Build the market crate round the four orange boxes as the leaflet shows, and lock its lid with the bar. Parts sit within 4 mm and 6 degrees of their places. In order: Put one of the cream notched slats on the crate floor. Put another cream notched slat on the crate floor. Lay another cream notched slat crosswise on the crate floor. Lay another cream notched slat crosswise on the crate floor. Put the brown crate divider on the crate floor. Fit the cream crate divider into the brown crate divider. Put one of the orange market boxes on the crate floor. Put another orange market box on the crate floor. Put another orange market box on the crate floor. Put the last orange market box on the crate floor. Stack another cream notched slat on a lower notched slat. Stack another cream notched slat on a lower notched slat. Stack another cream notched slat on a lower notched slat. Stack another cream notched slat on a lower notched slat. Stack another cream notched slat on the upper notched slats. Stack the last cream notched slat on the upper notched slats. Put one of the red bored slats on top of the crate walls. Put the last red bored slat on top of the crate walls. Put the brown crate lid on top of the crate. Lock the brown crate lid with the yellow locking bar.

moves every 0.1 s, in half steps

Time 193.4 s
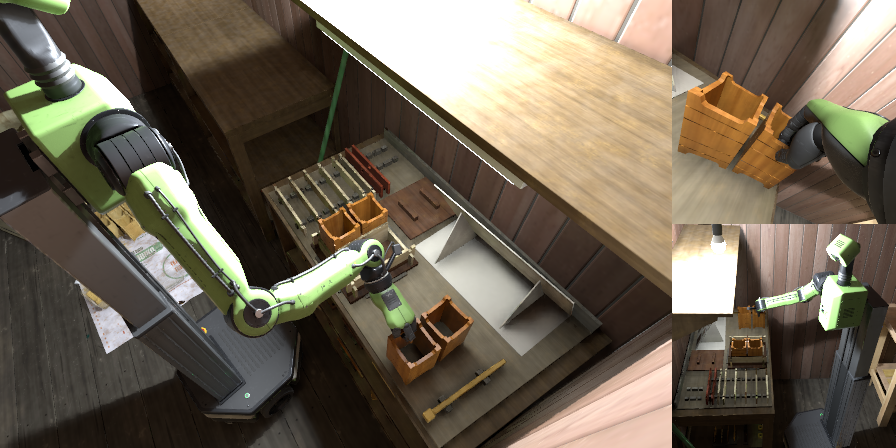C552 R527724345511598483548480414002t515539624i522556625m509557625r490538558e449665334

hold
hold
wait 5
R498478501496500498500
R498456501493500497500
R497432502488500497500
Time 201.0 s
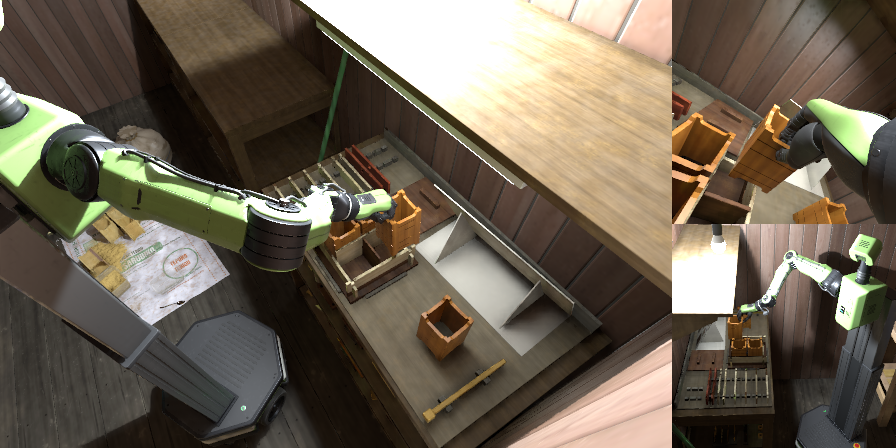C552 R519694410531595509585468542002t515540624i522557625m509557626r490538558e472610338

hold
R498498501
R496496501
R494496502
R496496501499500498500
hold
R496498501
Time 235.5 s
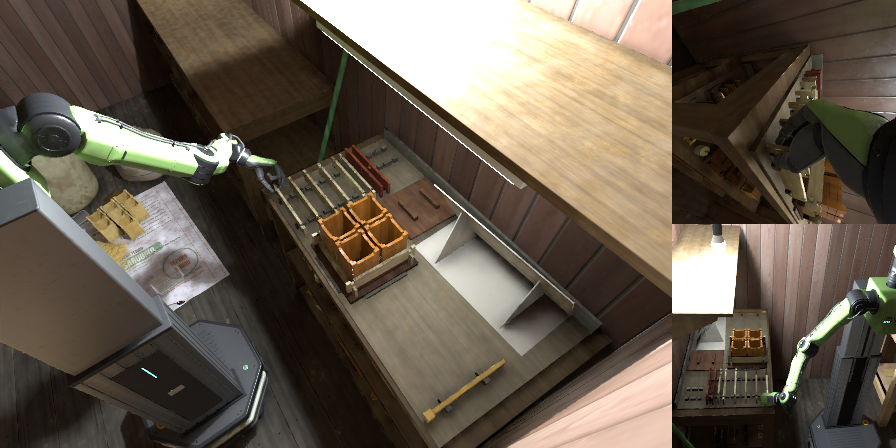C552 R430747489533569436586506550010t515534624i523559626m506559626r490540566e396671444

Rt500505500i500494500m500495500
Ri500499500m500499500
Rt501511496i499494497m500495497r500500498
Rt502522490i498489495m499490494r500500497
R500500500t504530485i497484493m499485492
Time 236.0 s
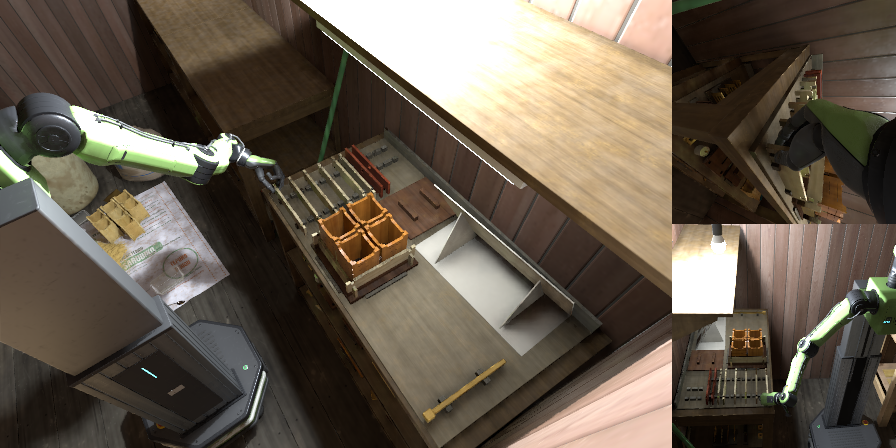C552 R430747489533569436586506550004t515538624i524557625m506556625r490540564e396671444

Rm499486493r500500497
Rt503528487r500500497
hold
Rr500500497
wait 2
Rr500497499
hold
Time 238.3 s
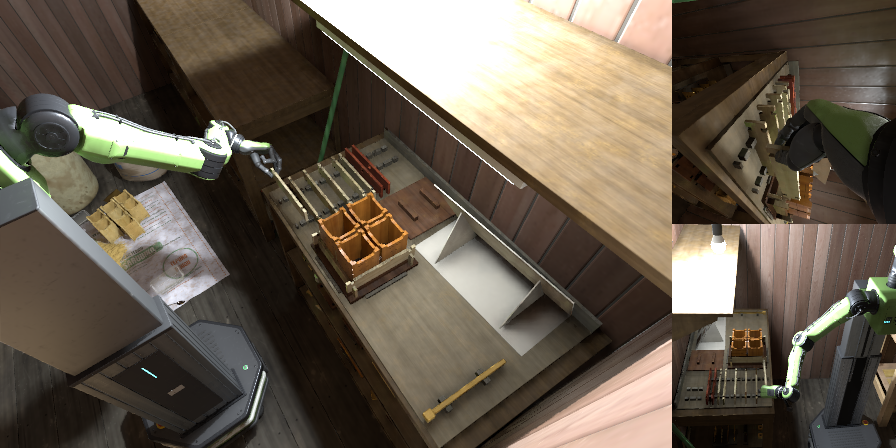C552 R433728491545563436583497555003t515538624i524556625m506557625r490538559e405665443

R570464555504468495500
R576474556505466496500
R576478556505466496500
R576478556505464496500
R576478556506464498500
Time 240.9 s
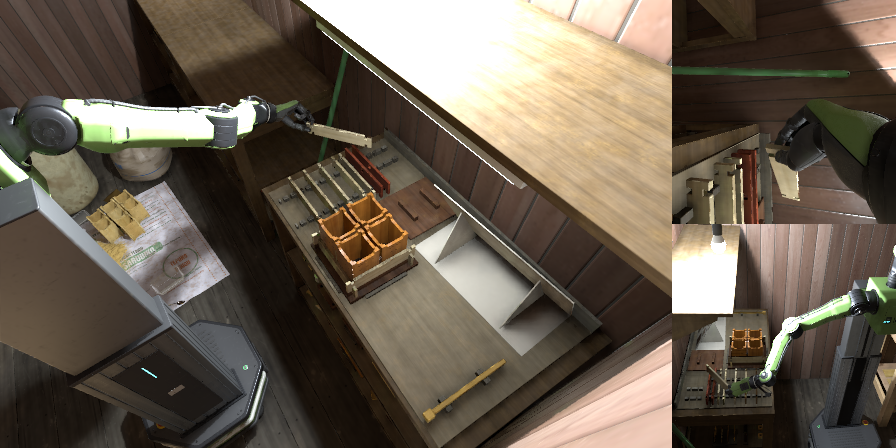C552 R463711526574565480537486592003t515538624i524556625m506557625r490538559e418646448

B503500493
B509500481
R502500499 B517500466
B523499453
B528498441
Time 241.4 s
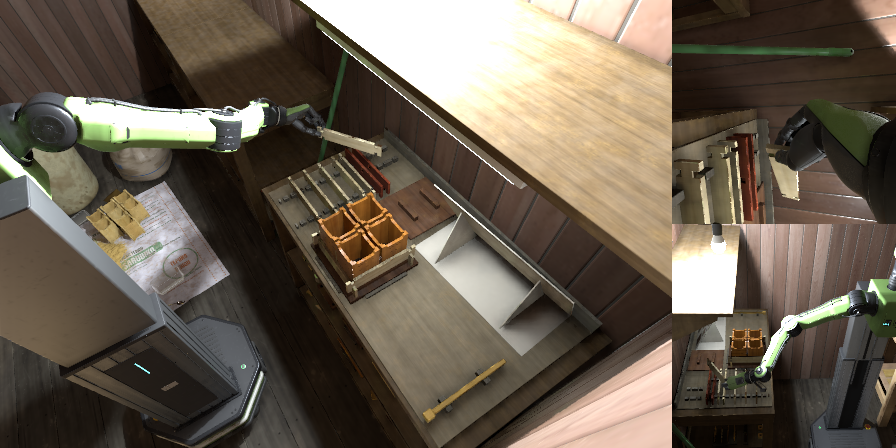C552 R475711517571565473546486587003t515538624i524556625m506557625r490538559e421646445

R502500499 B533498432
R502500496502500499500 B536498427
B538497422
B539497419
B539497422
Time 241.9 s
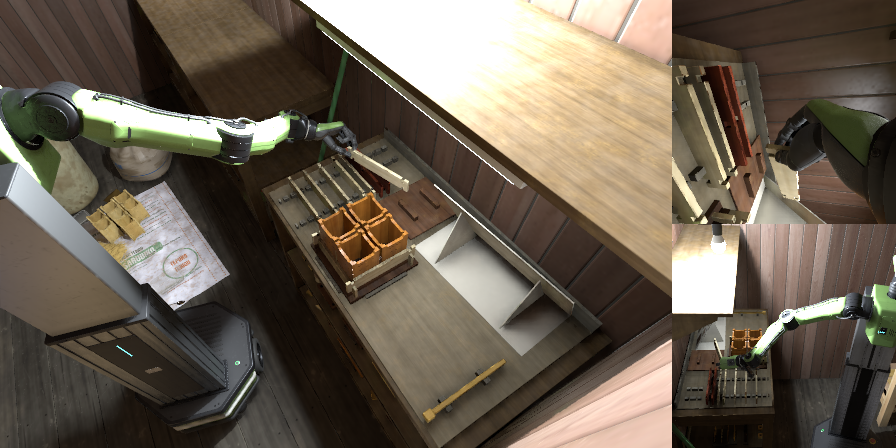C552 R500711489561565455568485572003t515538624i524556625m506557625r490538559e429645434

B537497426
B533498432
B528498442
B523499453
B517499465
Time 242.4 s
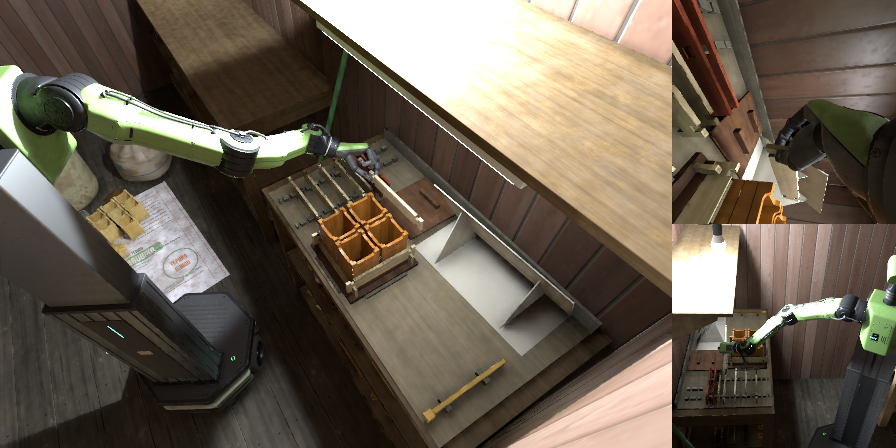C552 R515711462550565443582485555003t515538624i524556625m506557625r490538559e433645423

R498496501 B511499479
R497496502
R497496502
hold
hold
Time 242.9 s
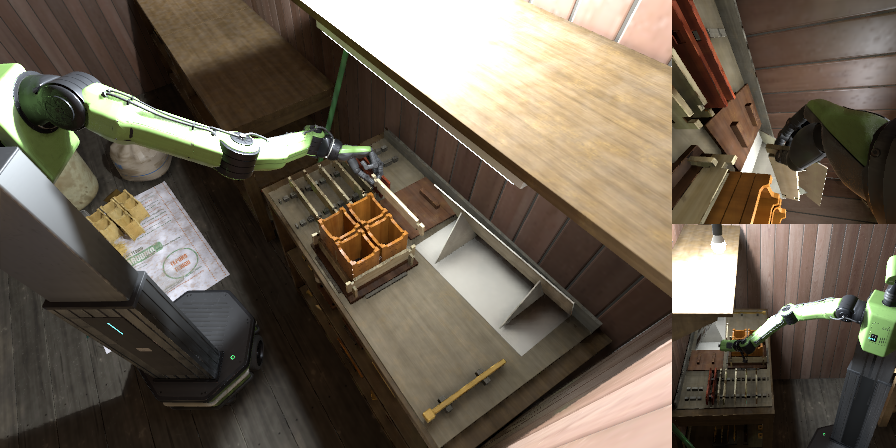C552 R515711460549565442583485553003t515538624i524556625m506557625r490538559e434645422

hold
hold
R498506501e500506500
R500518500e500520500
R500532500e500532500
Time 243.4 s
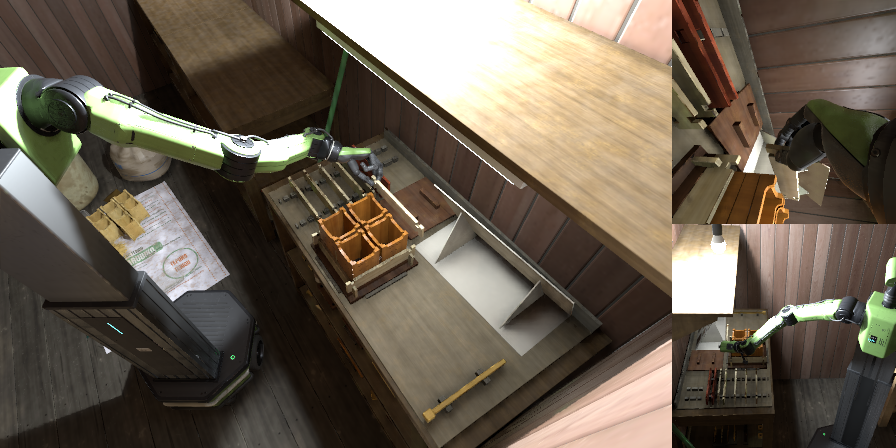C552 R515714460549565442583485553003t515538624i524556625m506557625r490538559e434647422

R500534500e500534500
R498524501
hold
R499498498500500500500
hold
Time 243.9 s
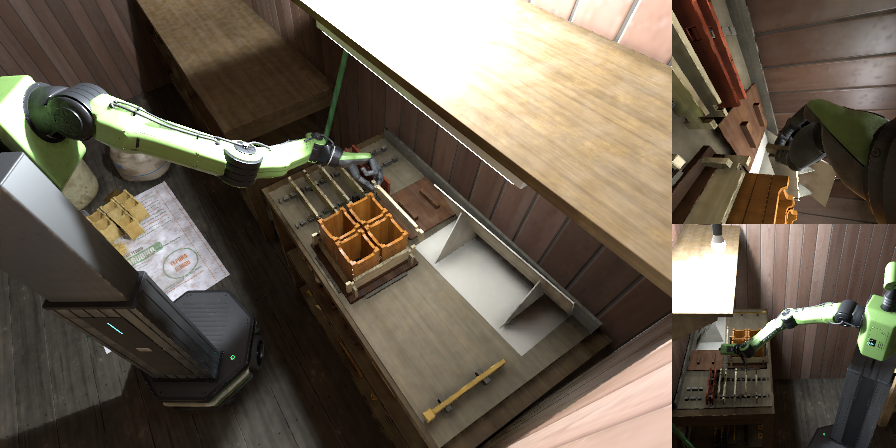C552 R515718460549565442583485553003t515538624i524556625m506557625r490538559e434652422

hold
hold
hold
hold
hold
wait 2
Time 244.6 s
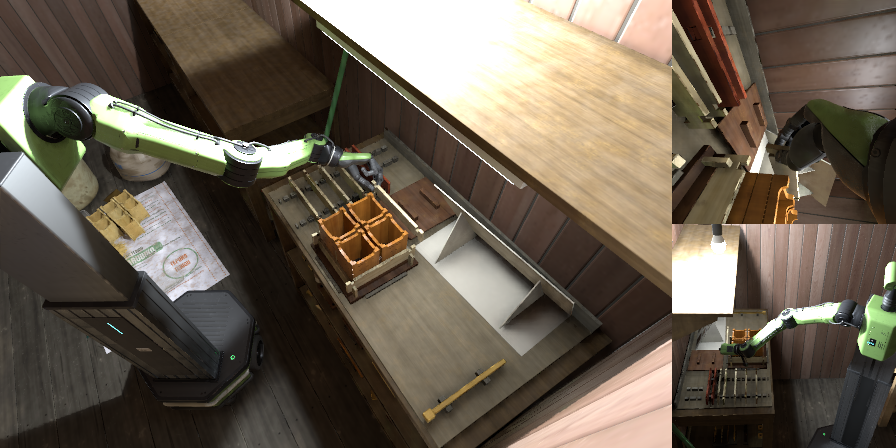C552 R515718460549565442583485553003t515538624i524556625m506557625r490538559e434652422

R494498495499502498500
R489496488498504497500
R488494487495504496500
R492494489
R494496492498502497500
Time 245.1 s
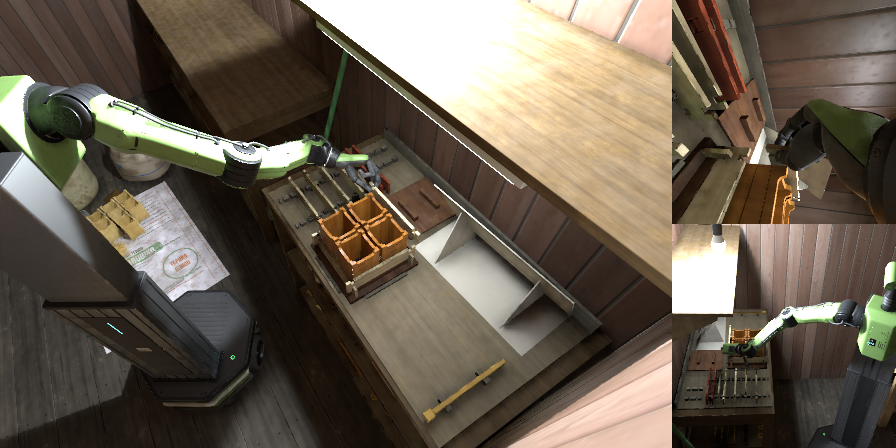C552 R513717457549563439584485552003t515538624i524556625m506557625r490538559e434651420

R496500495499502498500
R496508498497502502500
R496518498496500505500
R496522498496500508500
R496522498
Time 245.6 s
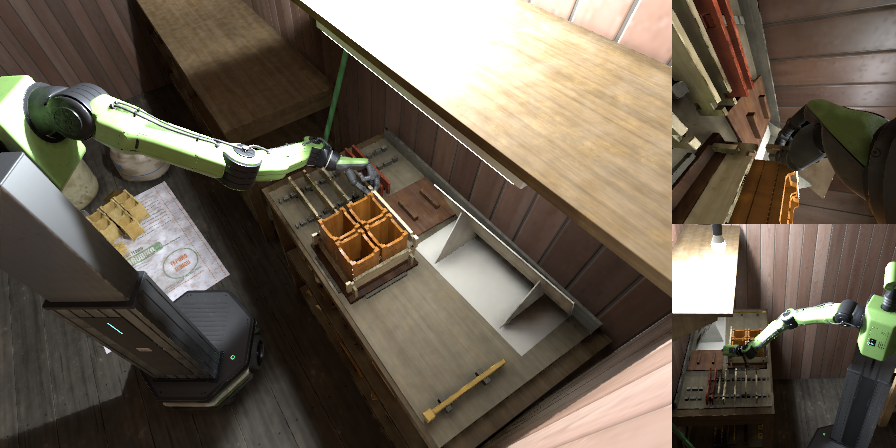C552 R513721456546563437585489551003t515538624i524556625m506557625r490538559e433654421

R494516499498500504500
R495512496
R493508497498500501500
R495508496498500501500
R497510500500500503500
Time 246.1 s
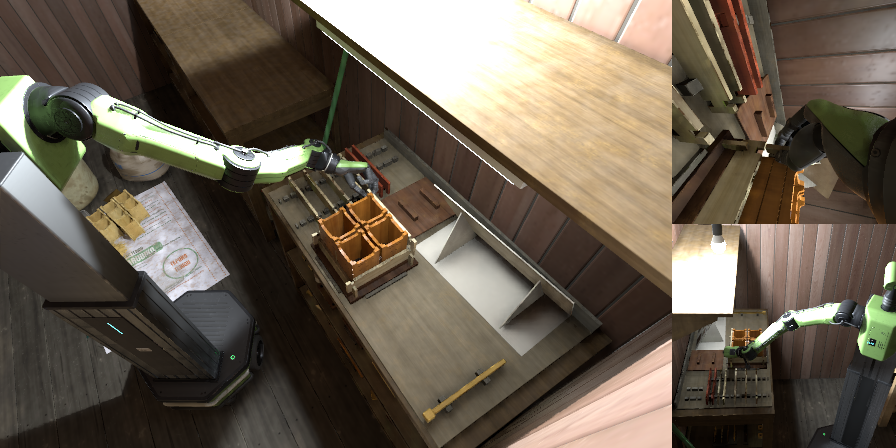C552 R511724456544564437585492552003t515538624i524556625m506557625r490538559e432656421

R500512500498500504500
R500512500498500504500
R500512500498500504500
R500512500498500504500
R500512500
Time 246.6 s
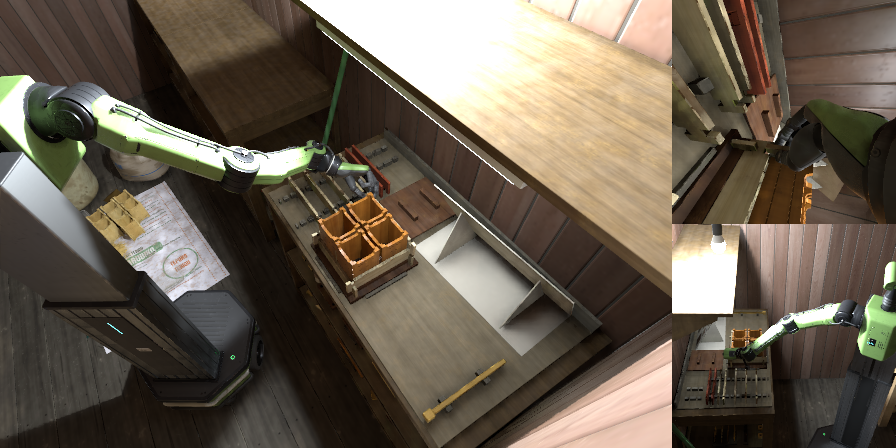C552 R512728456541565436586496551003t515538624i524556625m506557625r490538559e430658424

R500508500500500503500
R498506501
R498506501498500501500
R499508498498500501500
R499506498498500501500
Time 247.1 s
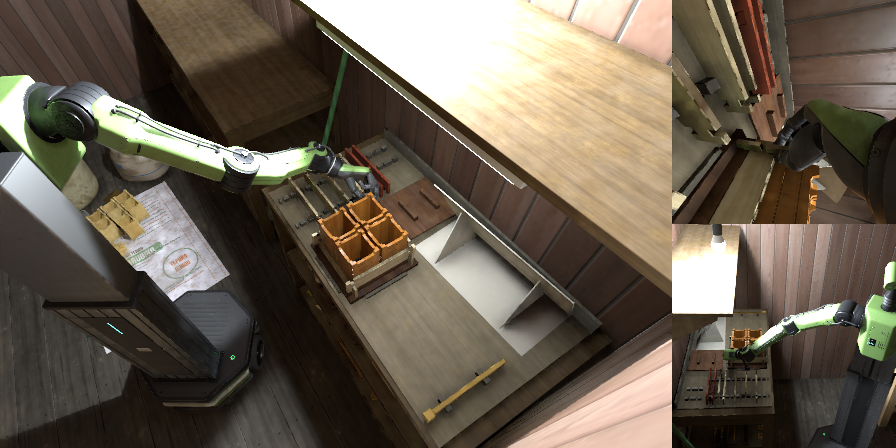C552 R511730456540566436586498552003t515538624i524556625m506557625r490538559e429660425

hold
hold
hold
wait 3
R500498500t502515495i498493498m499493497
R498496501t500501500i500499500m500499500
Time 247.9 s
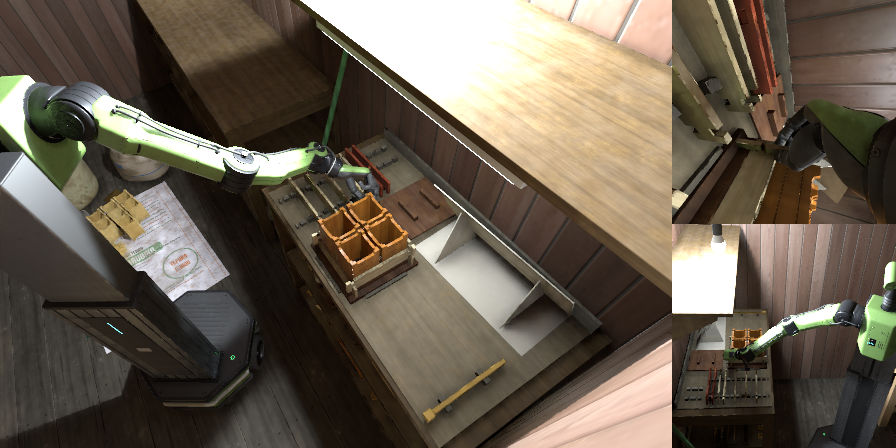C552 R511730455540565436586499552004t514538624i524556625m506557626r490538559e429660425

Rt500498500i500501500m500501500
R498494504t500498500i500503500m500503500
R492486513499498498500t500497499i500504499m500504499
R484476522498500497500
R468474521496506495500t500498500i500501500r500500501
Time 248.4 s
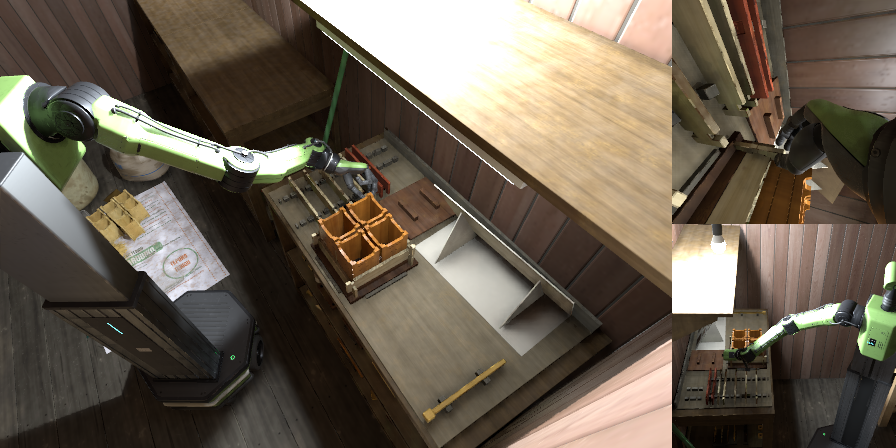C552 R509726458541564435586498551012t514534623i524561625m506561625r490538559e430659425

R452478515498514497500i500501500r500501504
R434496498496524498500r500502506
R423512479497530500500i500501500
R419524467497534500500t501499500r500502503
R421526463499536498500r500501502
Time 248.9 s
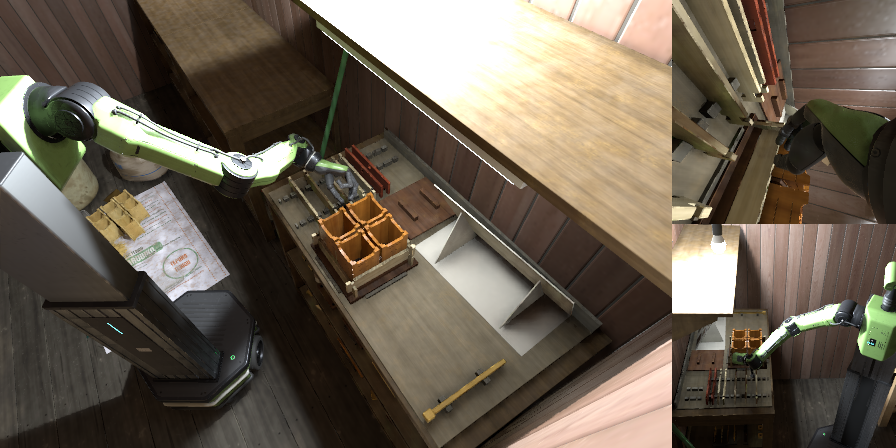C552 R491728455525562426595498530014t515533624i524561625m506562625r490540565e428662423

R424526464497534500500
R434524467497530500500
R446520473497524500500
R458516479497520500500
R476508488
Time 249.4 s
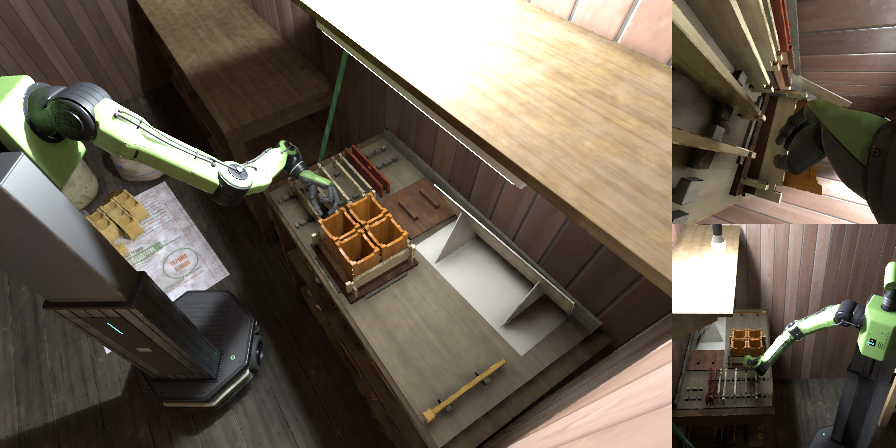C552 R476733447509561421600497508015t515532624i524561625m506562625r490540566e423669422

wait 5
R498500501
hold
hold
hold
B499500504
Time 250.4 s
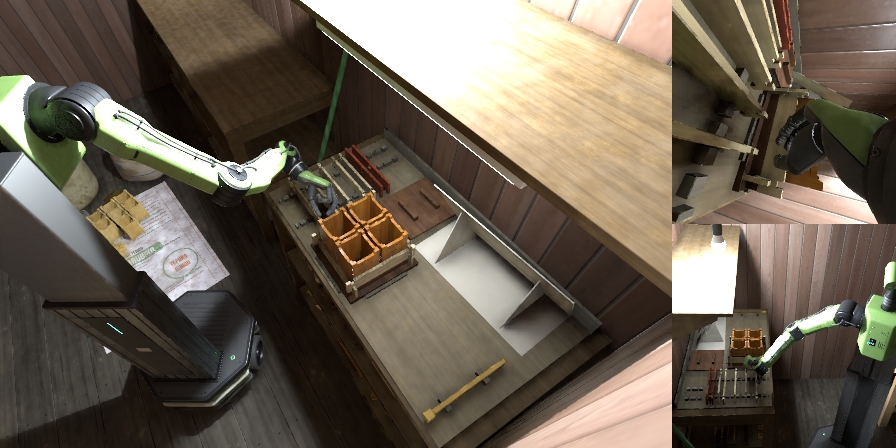C552 R475733447508561421600497508015t515532624i524562625m506562625r490540566e422669422

B496500514
B492500529
R498498501 B488500543
B485499554
R498498501 B482499563
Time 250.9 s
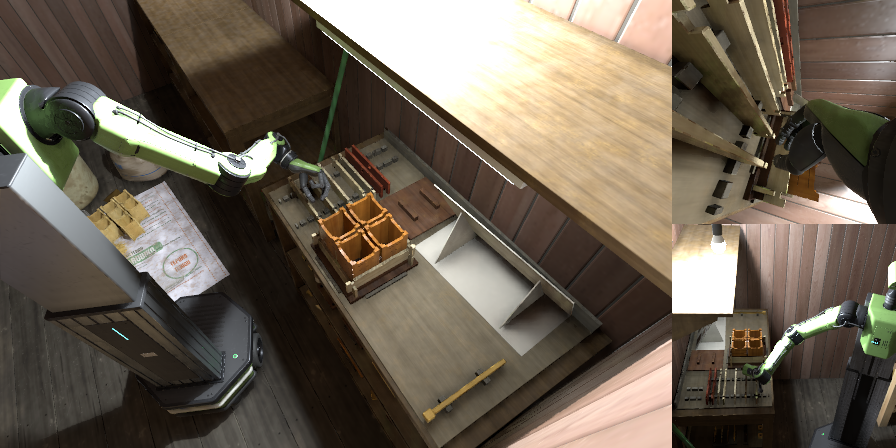C552 R468733466520561423597497523015t515532624i524562625m506562625r490540566e420669431

B481499568
B480499570
R500500500 B481499570
B482499565
B485499556
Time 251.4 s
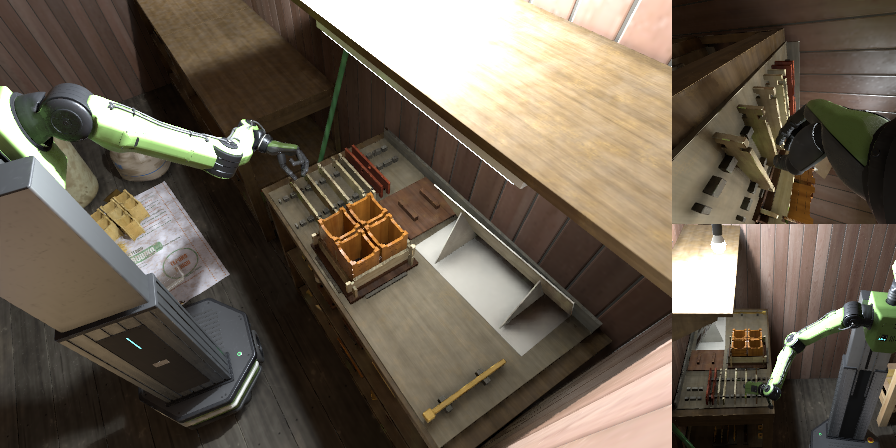C552 R451733492539561431588497547015t515532624i524561625m506562625r490540566e413669447

B488499545
B492500531
B496500517
R502502499
hold
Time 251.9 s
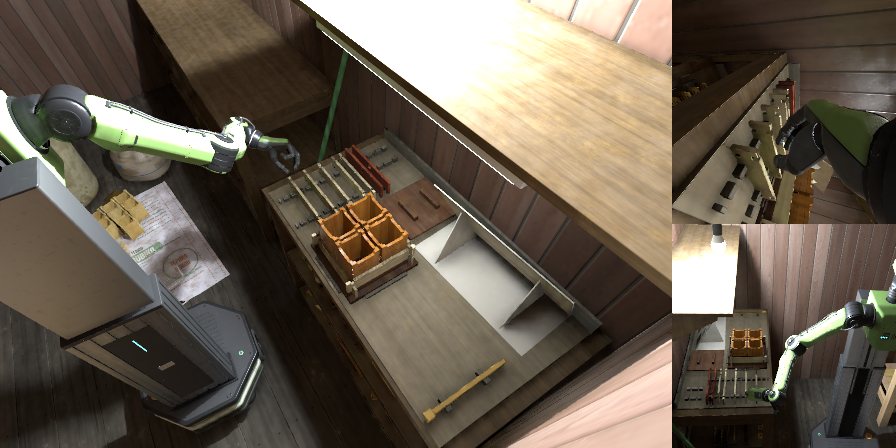C552 R445733498544561433585497553015t515532624i524561625m506562625r490540566e410669451

hold
hold
hold
hold
hold
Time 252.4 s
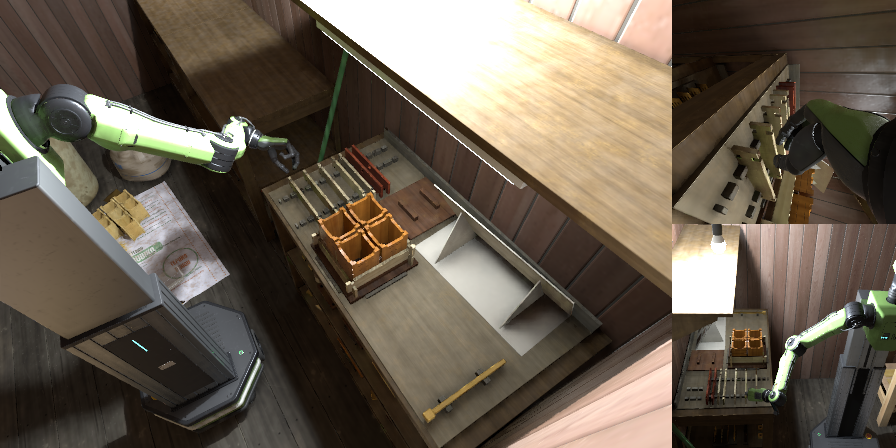C552 R445733499544561434585497553015t515532624i524561625m506562625r490540566e409669452

hold
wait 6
R499502498
R493514490501502502500
R487526482502506503500
R489530485504504505500
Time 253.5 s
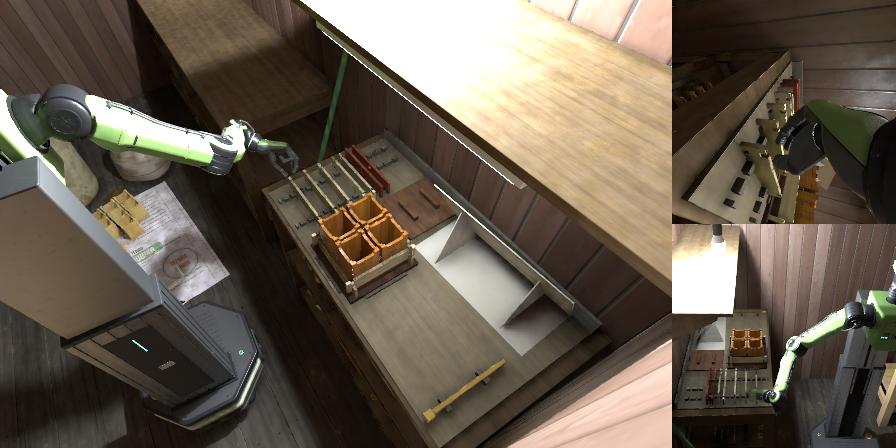C552 R443737497541562433586498551015t515532624i524561625m506562625r490540566e409670451

R495528494504502505500
R500528497502500506500
R500528500502500506500
R500528500502500506500
R498526501502500506500
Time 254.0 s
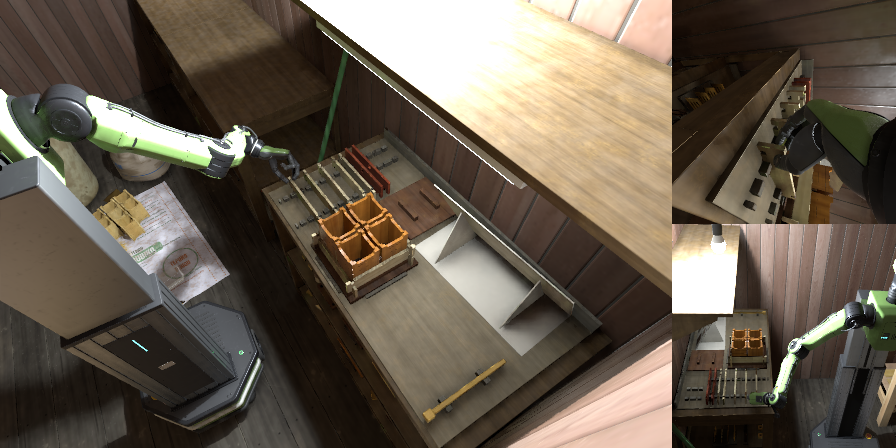C552 R443744496538565434586501551015t515532624i524562625m506562625r490540566e406673451

R500522500502500506500
R500518500
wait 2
R500500500
hold
R500500500
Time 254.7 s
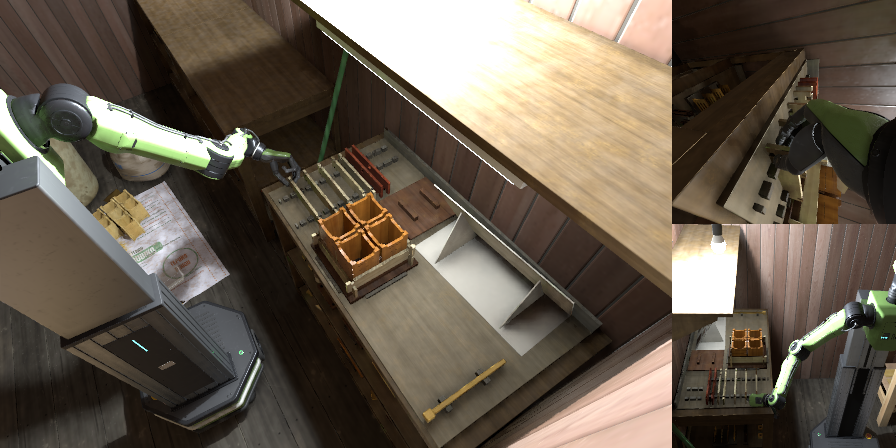C552 R443747496536567435586503551015t515532624i524561625m506562625r490540566e404674451

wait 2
Rt500504500i500496500m500495500
hold
Ri500496500m500495500
Rt500503500i500496500m500495500
Rt500498500i500496500m500497500
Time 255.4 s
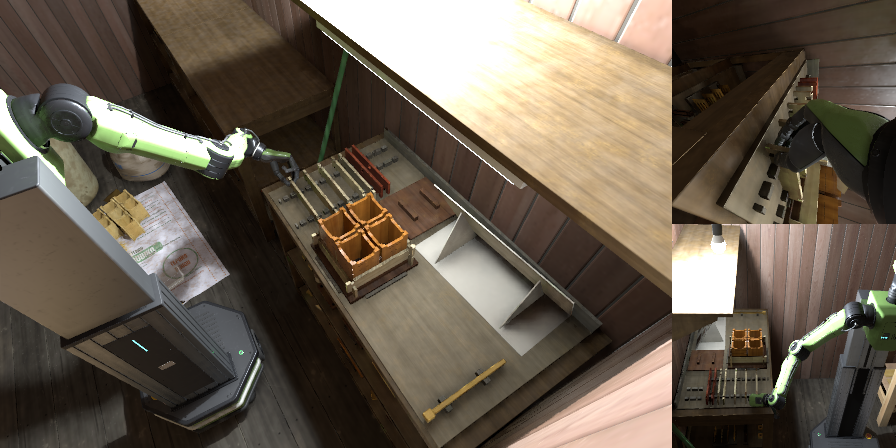C552 R443747496536567435586503551007t515535624i524557625m506556626r490540566e404674451

Rt500504499i499498500m500498499
Rt502517494i498494497m499494496r500500498
Rt503528488i497489495m499489493r500500497
Rt504529486i497487494m499487492
Rt503528487m499486493r500500497
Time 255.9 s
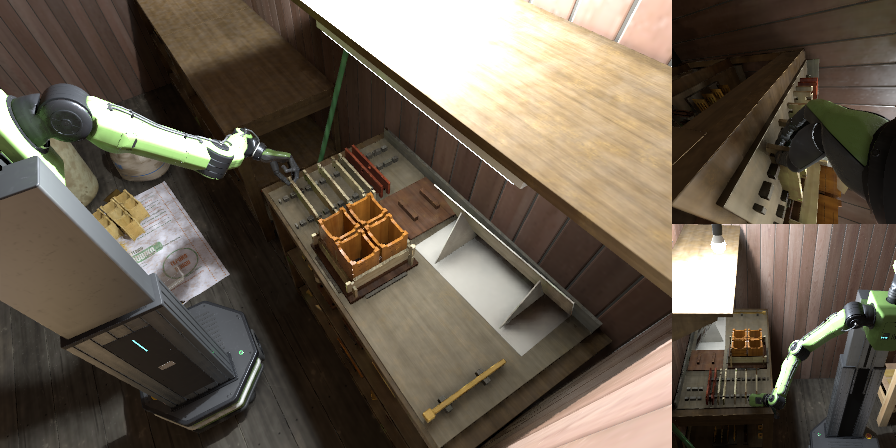C552 R443747496536567435586503551003t515538623i523556625m506556625r490540563e404674451

Ri498486494r500500497
hold
Rr500500497
hold
Rr500497499
hold
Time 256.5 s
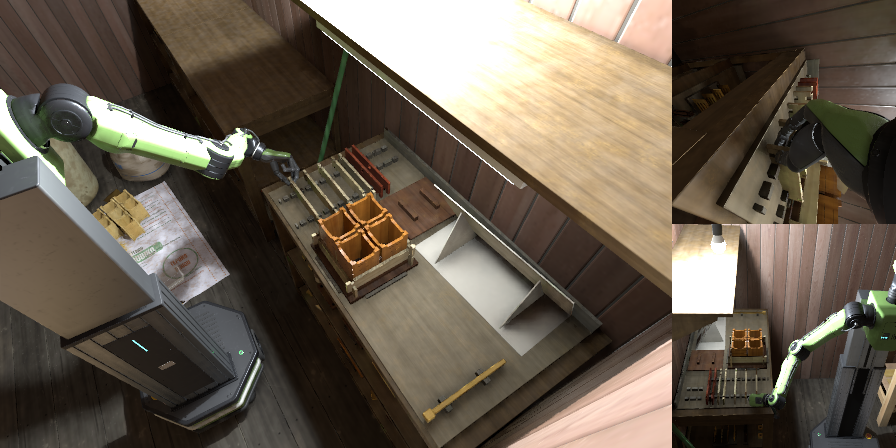C552 R443747496536567435586503551003t515537623i524556625m503555625r490539559e404674451

Rr500498500
hold
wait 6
R498480501499500496500
R498460501499500491500
R497444500496500488500
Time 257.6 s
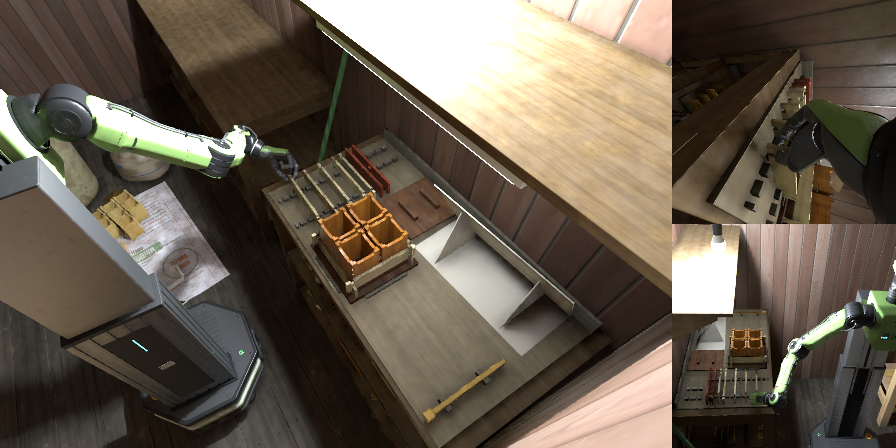C552 R443742497539565435586500551003t515537623i524555625m503556625r490538559e406673451

R495438496495502486500
R478442494495502489500
R457456485493502493500
R434484477492500503500
R420510469491500511500
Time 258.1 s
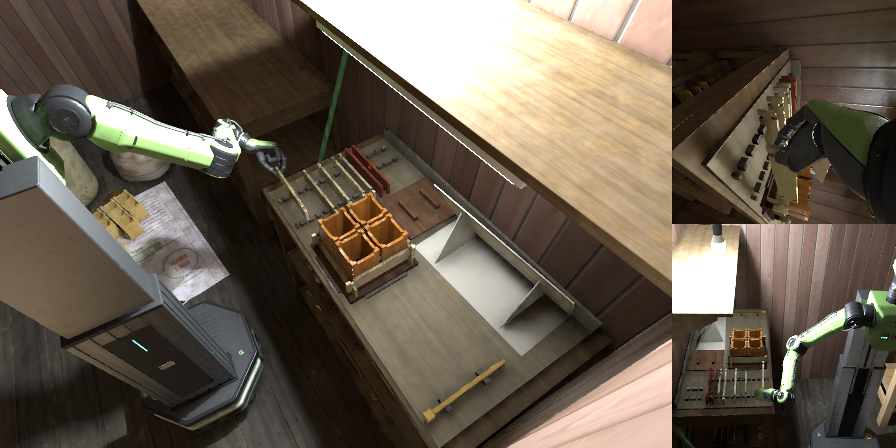C552 R432732493541560432586499551003t515537623i524555625m503555625r490538559e409671449

R427520471492502513500
R442518478492502513500
R466510490
hold
hold
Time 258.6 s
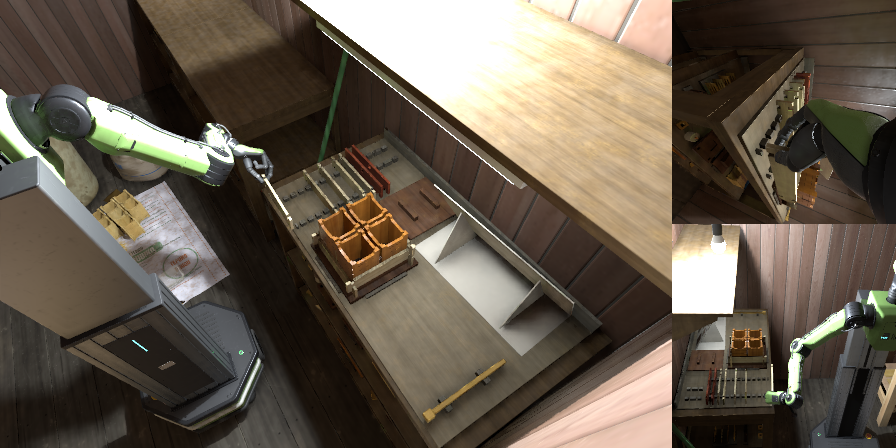C552 R422735489537560429586507550003t515537623i524555625m503555625r490538559e405676446

hold
hold
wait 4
R500498497
hold
hold
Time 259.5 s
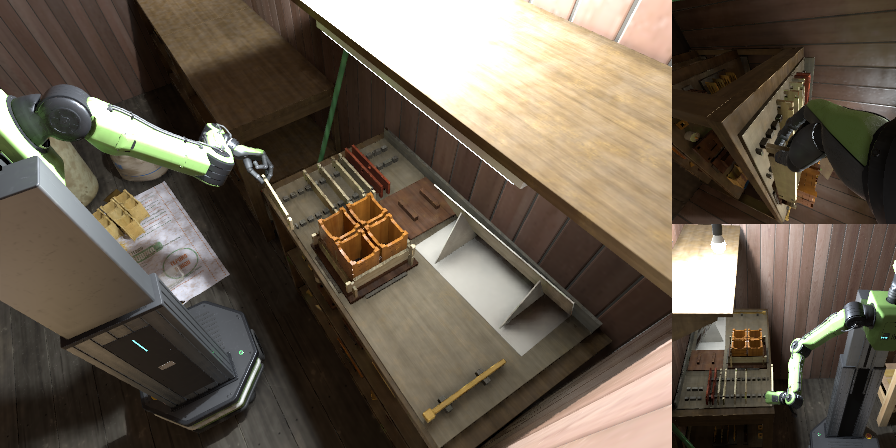C552 R422735489537560429586507550003t515537623i524555625m503555625r490538559e405676446

hold
B498500496
B494500484
B487500466
R504500495500500500500 B481501448
R504500492 B476501436
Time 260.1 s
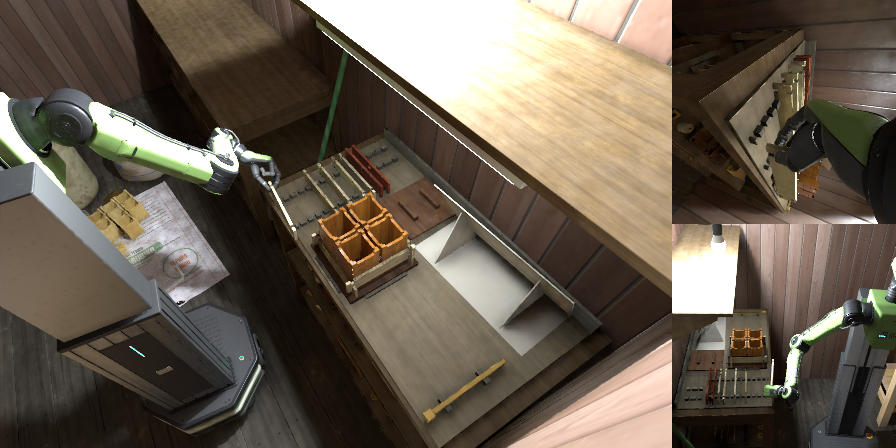C552 R431735477531560426590507543003t515537623i524555625m503555625r490538559e411676434

R504500492 B474502429
B474502430
B476502435
B480501448
B486501463
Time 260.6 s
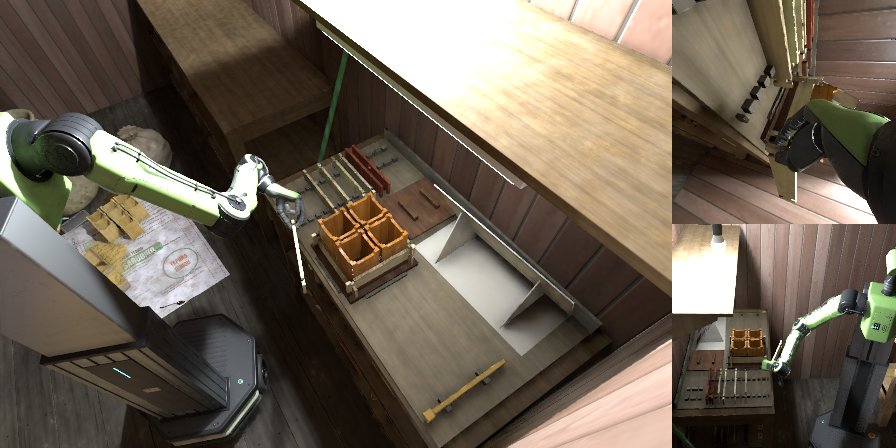C552 R452736435513560421597507521003t515537623i524555625m503555625r490538559e422676400

R498498504 B493500481
hold
hold
hold
hold
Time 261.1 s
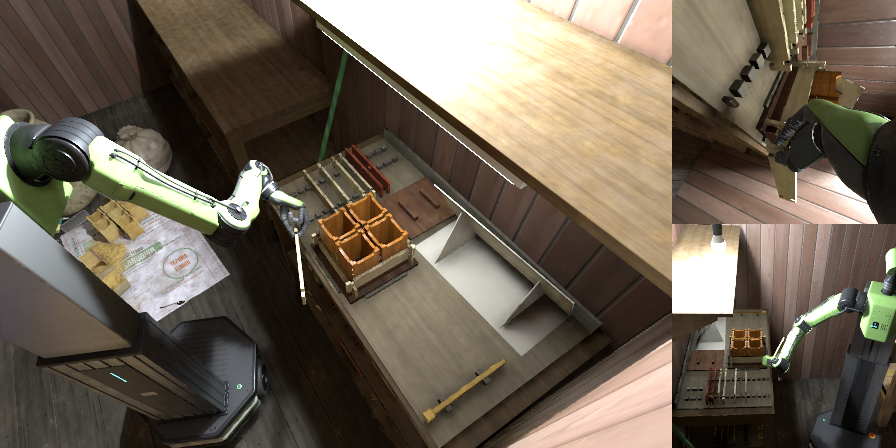C552 R454736430510560421598507518003t515537623i524555625m503555625r490538559e423676395

R500498497
hold
hold
R505486504502490499500
R511472505504480495500
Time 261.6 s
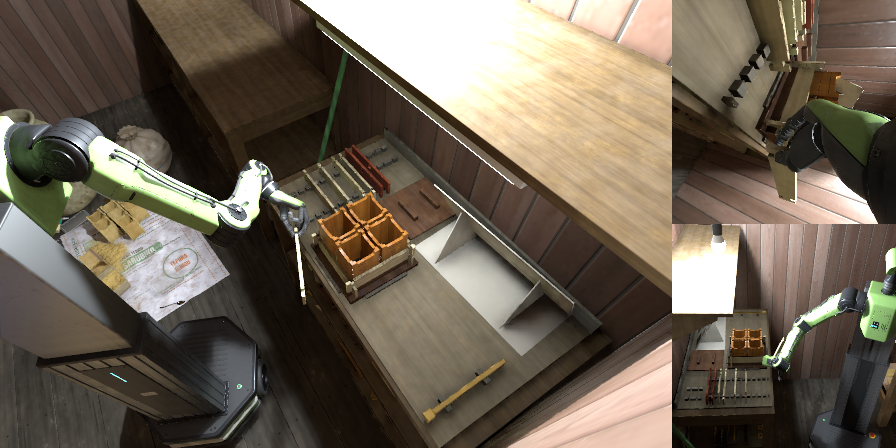C552 R455735430512560421598507520003t515537623i524556625m503555625r490538559e424675395

R522458499506472491500
R528454497505468489500
R534456495502468489500
R535462494500470490500
R533476494501474492500
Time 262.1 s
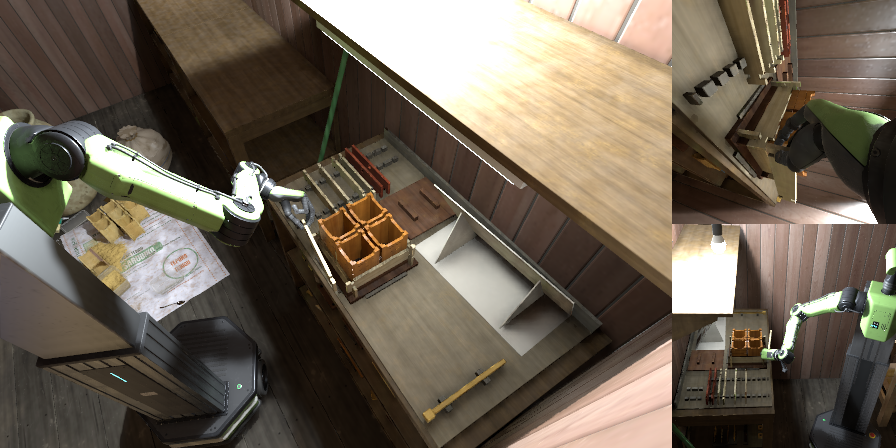C552 R463724430537561430589498546003t515537623i524556625m503555625r490538559e435662387

R525488494502480496500
R514496495500488497500
hold
hold
hold
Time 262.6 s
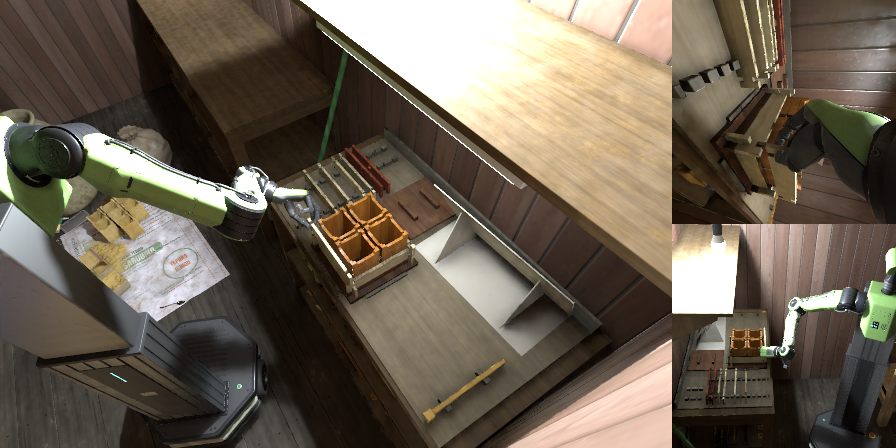C552 R467723430546561435584495554003t515537623i524555625m503555625r490538559e438656385

hold
hold
hold
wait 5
R499498498
R499498498502498499500
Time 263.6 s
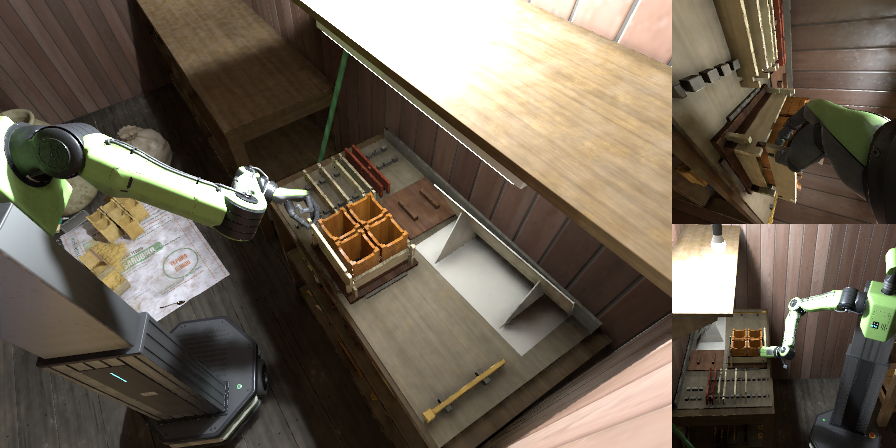C552 R467723429545561435584495554003t515537623i524556625m503555625r490538559e438656385

hold
R501500502500500500500
R506502505
R510504507498500501500
R510506507
